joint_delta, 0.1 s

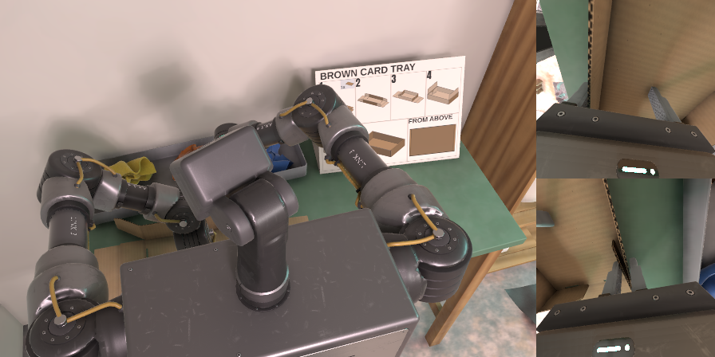R joints 84 -2 -123 73 -58 3 -98, 524 -37 47, 0 0 -100, 100 -7 0, 16. L joints 79 8 -124 106 -52 -19 90, 378 65 16, -1 -11 -99, 100 -4 0, 85. Torso joints 875. Base. Camera -244 54 1203, 59 -14 -79, -25 -97 -2

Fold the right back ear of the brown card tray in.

R499497499490501505495493 L489503498471509531479499 T499 B500500500
